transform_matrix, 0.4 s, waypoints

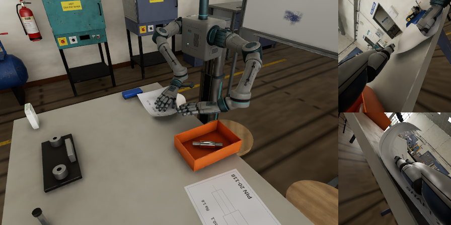R 552 279 836, 32 6 -94, 84 45 31, 26, tips 55 104 74, 28 140 92, 5 150 97, -17 142 93, -40 120 81. L 562 510 908, 27 -25 -93, -61 70 -36, 27, tips 55 -103 75, 27 -140 92, 4 -150 97, -17 -142 92, -40 -120 81. Camera 1102 1032 1492, -48 -65 -59, -80 60 -2
right matrix: -0.442 0.836 0.325 0.552 0.891 0.450 0.056 0.279 -0.099 0.314 -0.944 0.836; gripper: 0.026; thumb: 0.055 0.104 0.074; index: 0.028 0.140 0.092; middle: 0.005 0.150 0.097; ring: -0.017 0.142 0.093; little: -0.040 0.120 0.081
left matrix: -0.741 -0.615 0.271 0.562 -0.671 0.700 -0.246 0.510 -0.038 -0.364 -0.930 0.908; gripper: 0.027; thumb: 0.055 -0.103 0.075; index: 0.027 -0.140 0.092; middle: 0.004 -0.150 0.097; ring: -0.017 -0.142 0.092; little: -0.040 -0.120 0.081

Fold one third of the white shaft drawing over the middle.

right matrix: -0.445 0.843 0.303 0.549 0.890 0.455 0.041 0.280 -0.103 0.288 -0.952 0.854; gripper: 0.023; index: 0.026 0.135 0.098; middle: 0.005 0.149 0.098; ring: -0.018 0.141 0.093
left matrix: -0.740 -0.616 0.270 0.563 -0.672 0.699 -0.245 0.511 -0.038 -0.363 -0.931 0.907; gripper: 0.026; ring: -0.018 -0.143 0.092
